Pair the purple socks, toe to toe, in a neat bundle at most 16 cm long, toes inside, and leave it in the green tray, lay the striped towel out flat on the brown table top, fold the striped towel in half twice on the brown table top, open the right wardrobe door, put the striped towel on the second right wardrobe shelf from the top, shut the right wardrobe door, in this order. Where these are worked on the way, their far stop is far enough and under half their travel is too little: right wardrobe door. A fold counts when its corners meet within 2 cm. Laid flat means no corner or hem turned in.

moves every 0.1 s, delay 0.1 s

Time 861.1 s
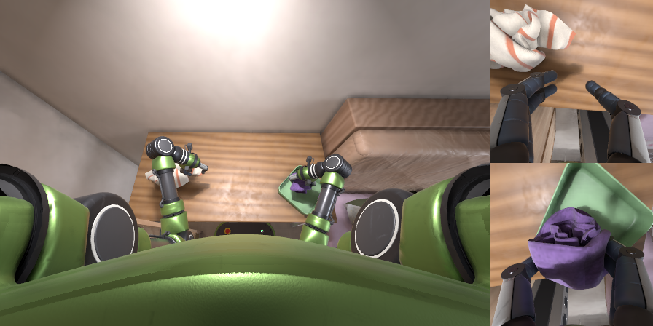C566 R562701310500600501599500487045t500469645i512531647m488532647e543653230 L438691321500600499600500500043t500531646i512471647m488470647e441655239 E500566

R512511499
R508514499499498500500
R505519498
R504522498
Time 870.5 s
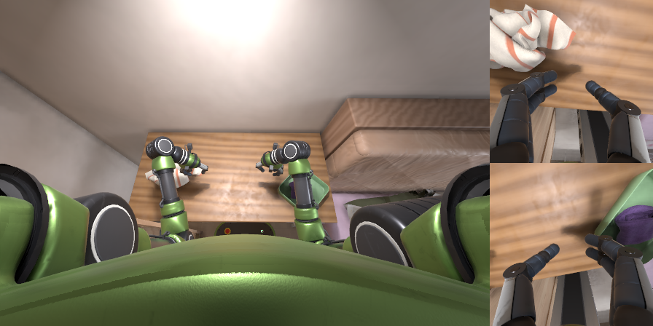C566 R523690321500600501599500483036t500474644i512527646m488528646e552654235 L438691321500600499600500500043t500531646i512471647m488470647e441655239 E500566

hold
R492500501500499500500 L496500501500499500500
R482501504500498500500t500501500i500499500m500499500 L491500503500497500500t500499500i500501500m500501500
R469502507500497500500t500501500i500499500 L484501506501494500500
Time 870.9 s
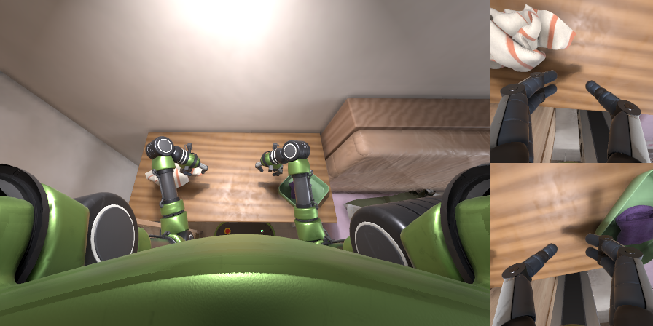C566 R522690322500600501599500484042t500470646i512529647m488529647e552654235 L437691321500600499600500500043t500531646i512471647m488470647e441655239 E500566

R458504510500496500500i500499500m500499500 L479502509501492500500
R449505513500494500500t500504499i500497499m500497499 L475502510501490500500t500495499i500504499m500503499
R442505516500493501500t500503500i500497500m500497500 L472501511500489500500t500497500i500503500m500503500
R438504515500493501500t500506498i500496499m500496499 L470501511500488500500t500494499i500505499m500505499
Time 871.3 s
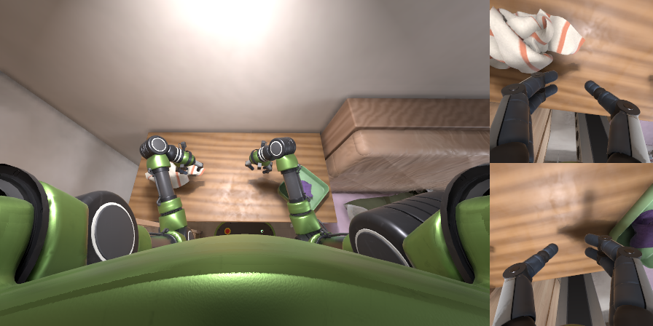C566 R509692325501600500599499488038t500472645i512527646m488527646e551655241 L431692324500600500600500509038t500528645i512473647m488472646e441655242 E500566

R436505514500493501500t500502500i500498500m500498500 L469501512500488500500t500498500i500503500m500502500
R436506512501493501500t500504500i500498500m500498500 L468501512500487500500t500496499i500503499m500502499
R436507512501492501500t500508498i500494499m500494499 L469501511501487500500t500492498i500507499m500506499
R436507511501492501500t500501500i500499500m500499500 L469502511501487501500t500499500i500501500m500501500
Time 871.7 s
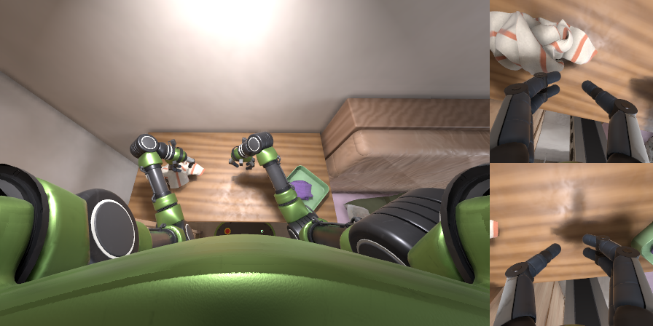C566 R489694330500600500600500496031t500476645i512524646m488525646e546654252 L421692327501600500598500522031t500524645i512476646m488475646e439655246 E500566

R437508510500492501500t500505498i500495499m500495499 L469503511501488501500t500495499i500505499m500504500
R437511509500492501500t500497502i500500501m500500501 L468503510500490501500t500502501i500499501m500499501
R437514509500492501500t500501500i500499500m500499500 L467502511500492500500t500497500i500503500m500502500
R437519508500491501500t500498502i500500501m500500501 L467502510500493500500t500502502i500499501m500500501
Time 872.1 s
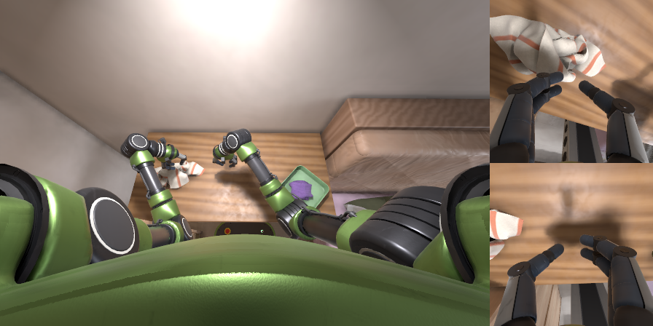C566 R469697333500600500600500505025t500479644i512521646m488521646e538652263 L411694331500600500594500534024t500520644i512480646m488478646e437655250 E500566

R437522507500491501500t500503500i500498500m500498500 L468502511500494500500t500499500i500501500m500501500
R439526507501491501500t500500501i500499501m500499501 L468502510500494501500t500501501i500500501m500501501
R442527507501491501500t500504499i500497500m500497500 L468502510500494501500t500497500i500502500m500502500
R446528505501492501500t500499500i500499500m500499500 L470502509500494501500t500500501i500501500
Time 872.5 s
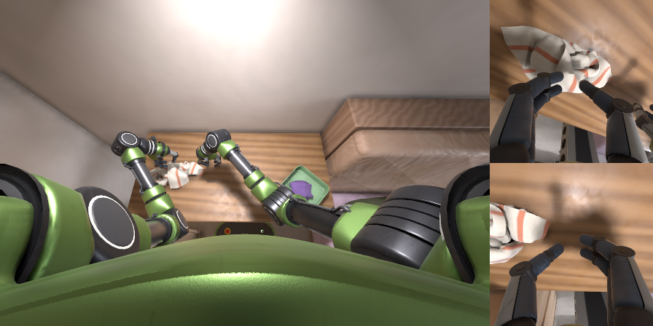C566 R450704336500600500599500515023t500480645i512520646m488520646e526647272 L401695335501600500591500540024t500520645i512480647m488479647e433654256 E500566

R451527504500493501500 L472501509500495500500
R459523502500494501500 L477501507501496500500t500501500m500501500
R470518501501495501500 L482500505501497500500
R482511499 L489500503
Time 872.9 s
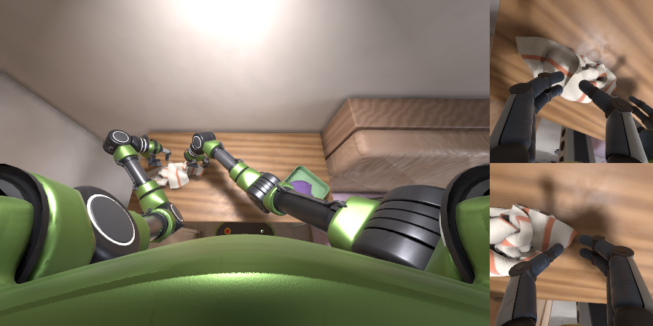C566 R435713337500600500598500522022t500479645i512519646m488519646e513638281 L392695337501600500589499545022t500520646i512481646m488480646e428653260 E500566

R492505499 L495499501500499501500
hold
R500499499500500500500
hold
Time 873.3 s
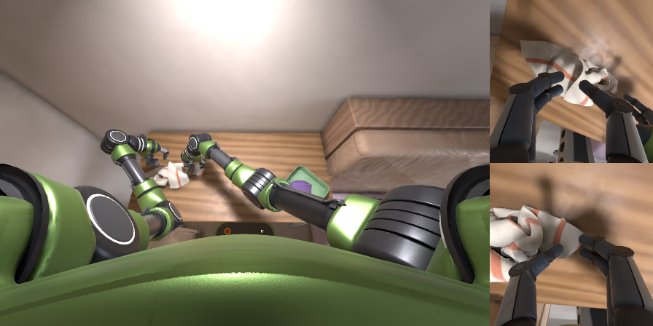C566 R431715338500600501597500524023t500479645i512519646m488519646e509635284 L390695338500600500589500546022t500520645i512481646m488481646e427652261 E500566

hold
hold
hold
R501499499
L502498499
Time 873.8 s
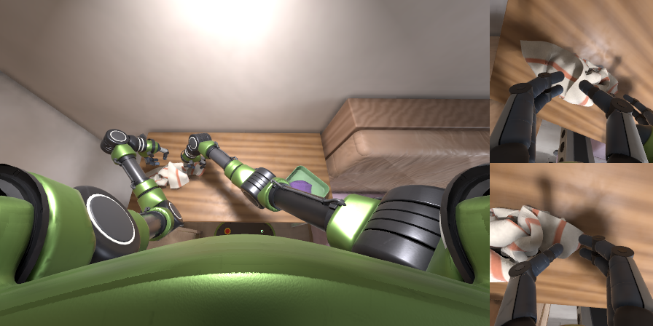C566 R431715338500600501597500524023t500479645i512519646m488519646e509634284 L390695338500600500589500546022t500520645i512481646m488481646e427652262 E500566

L503498499
hold
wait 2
R505501499t500499500
R508503499500501501500t500503499i500498499m500498499
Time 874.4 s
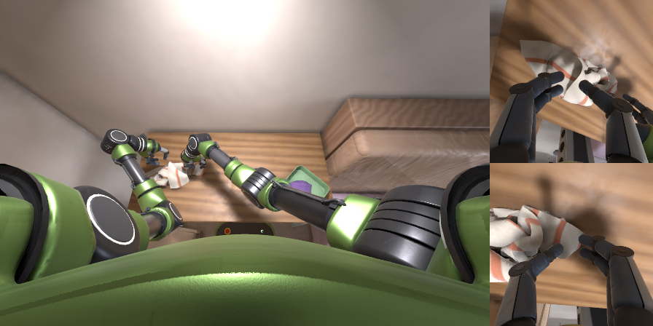C566 R431715338500600500597500524023t500479645i512519646m488519646e508634284 L391695338500600500589500546022t500520645i512481646m488481646e427652261 E500566

R511507499500502501500t500502500i500498500m500498500
R511510499500503501500t500505499i500496499m500496499
R509514499t500511496i500491497m500491497
R505516499t500500501i500500501m500500501
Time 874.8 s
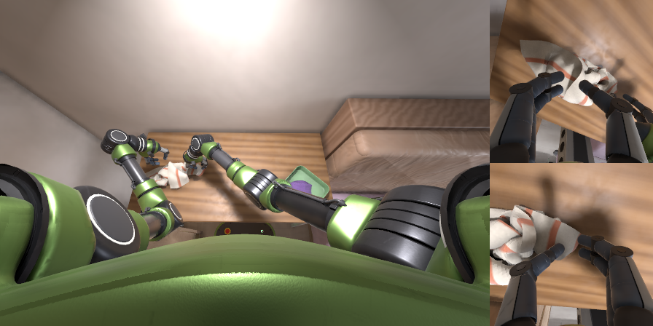C566 R433717338499600500597500522019t500481645i512517646m488517646e510636283 L391695338500600500589500546022t500520645i512481646m488481646e427652261 E500566

R503517499t500502500i500498500m500498500
R501514499t500494503i500505502m500505502
R501509499i500503501m500503501
R501504499500500500500
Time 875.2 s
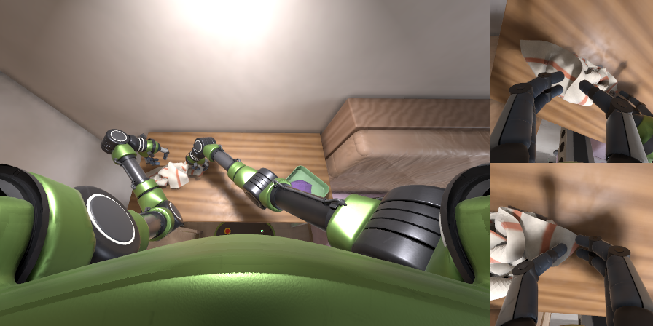C566 R434722338499600500598501521013t500485644i512515646m488515646e510635284 L391695338500600500589500546022t500520645i512481646m488481646e427652261 E500566

hold
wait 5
R502499499
hold
hold
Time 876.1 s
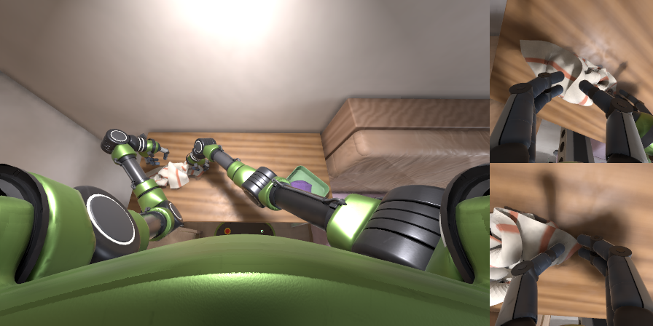C566 R435723338499600500598501521018t500482646i512517647m488517647e509634285 L391695338500600500589500546022t500520645i512481646m488481646e427652261 E500566

hold
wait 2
R501501499
R501502499
R501503499
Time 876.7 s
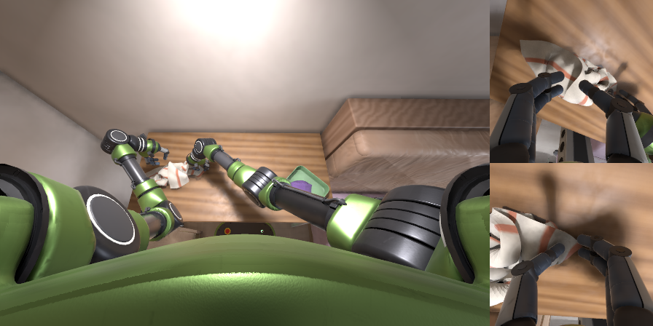C566 R435724338499600500598500521018t500481646i512517647m488517647e509635285 L391695338500600500589500546022t500520645i512481646m488481646e427652261 E500566

R501503499
R501503499
R501502499
R501503499
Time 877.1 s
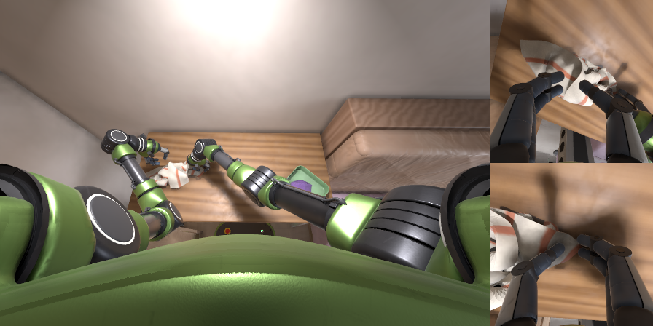C566 R435725338499600500598500521018t500481646i512517647m488517647e509634285 L391695338500600500589500546022t500520645i512481646m488481646e427652261 E500566

R501503499
hold
hold
hold
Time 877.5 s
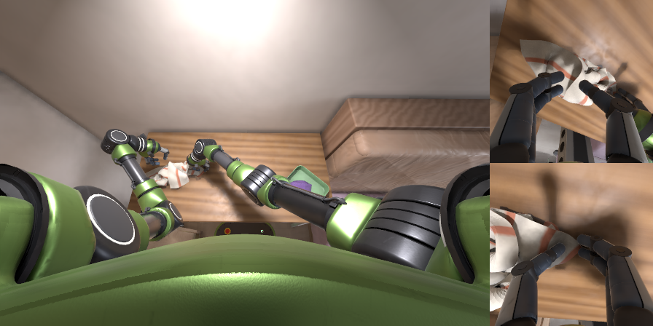C566 R434725338499600500598501521018t500482645i512517647m488517647e508633286 L391695338500600500589500546022t500520645i512481646m488481646e427652262 E500566

hold
Rt500502500i500498500m500498500
Rt500505498i500495498m500495498
Rt500509497i500492498m500492498
R502501498
Rt500509497i500493498m500493498
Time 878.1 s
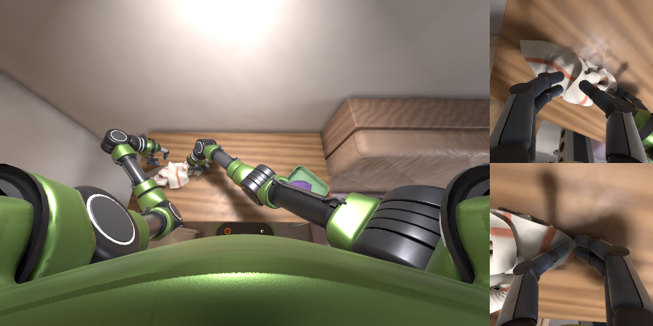C566 R435726338499600500598501521006t500488643i512512645m488512645e508633286 L391695338500600500589500546022t500520645i512481646m488481646e427652262 E500566

R502500498t500507497i500494498m500494498
R502501499t500503499i500497499m500497499
Rt500500501i500499500m500499500
R501501499t500498501i500501501m500501501
